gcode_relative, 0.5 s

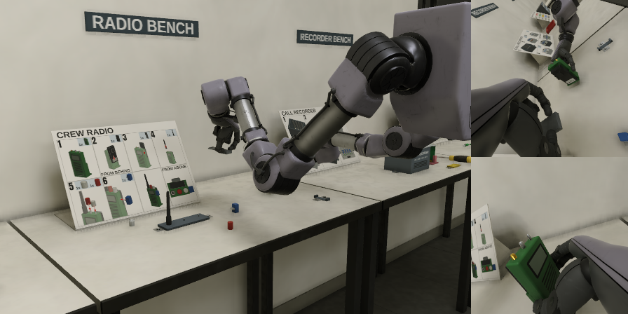R 677 85 872, -14 85 -50, 99 17 1, 54, tips 15 13 124, 24 82 125, 5 82 125, -12 43 55, -28 40 51. L 601 300 983, 24 11 -96, -57 82 -5, 12, tips 15 -27 109, 22 -63 109, 5 -45 63, -12 -43 55, -28 -40 51. Base. Camera -640 875 1229, 88 -43 -19, -44 -90 -1

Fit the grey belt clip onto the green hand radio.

T1 G91 G1 X-0.4 Y18.3 Z-21.4 A0.0 B0.0 C0.0 S38.9
T2 G91 G1 X21.8 Y-27.0 Z-13.5 A-15.5 B9.4 C10.0 S0.0
